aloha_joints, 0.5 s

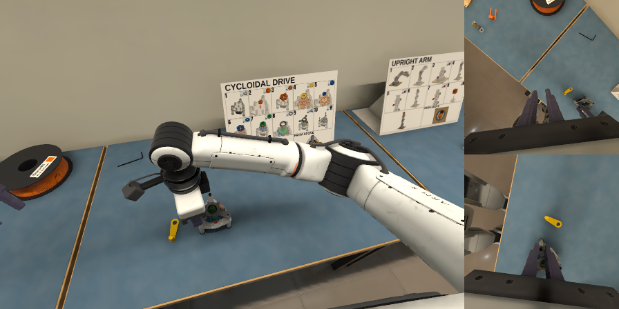R joints 63 4 -76 96 64 -103 164, 372 48 101, 0 0 -100, 98 20 0, 15. L joints 109 74 -83 125 -71 107 -71, 330 311 305, 0 0 -100, 82 -58 0, 21. Torso joints 389. Base. Head -9 48. Camera 148 -12 576, 66 -10 -74, -15 -99 0
[1.902, 1.283, -1.456, 2.181, -1.231, 1.866, -1.231, 0.16, 1.106, 0.070, -1.327, 1.674, 1.115, -1.804, 2.856, 0.12, 0.389, 0.000, 0.000, 0.000, -0.149, 0.839]

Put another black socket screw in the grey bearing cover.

[1.902, 1.283, -1.456, 2.181, -1.231, 1.865, -1.231, 0.16, 1.126, 0.066, -1.302, 1.687, 1.139, -1.836, 2.864, 0.12, 0.389, 0.000, 0.000, 0.000, -0.151, 0.838]
